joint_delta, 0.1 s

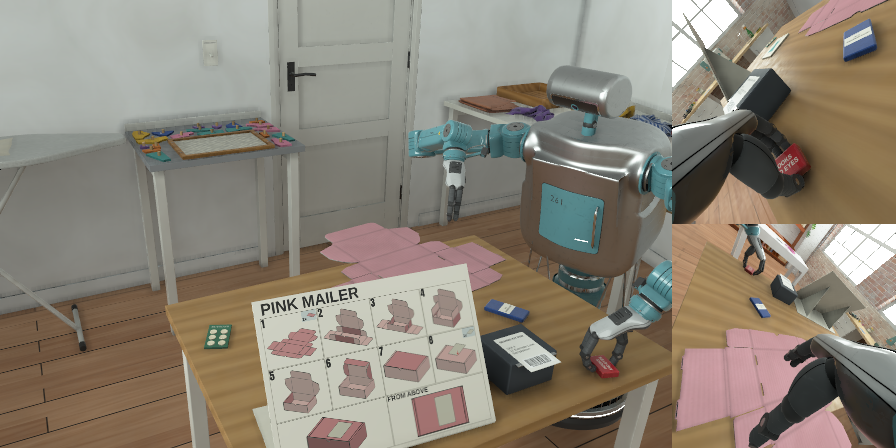R joints 88 60 -53 130 77 -80 31, 489 -189 138, 0 0 -100, 82 58 0, 96, tips 15 -12 123, 21 106 124, 4 106 125. L joints 82 48 -55 61 85 -63 -29, 688 370 15, 0 0 -100, -84 54 0, 35, tips 15 -20 124, 21 -70 125, 4 -71 125. Torso joints 149. Base. Camera 1826 772 801, -62 -68 -41, -74 67 1

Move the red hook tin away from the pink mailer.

R500499500500500500500500t500500500i500500500m500500500 L499500500500500501500505t500503500i500497500m500497500 B500500500
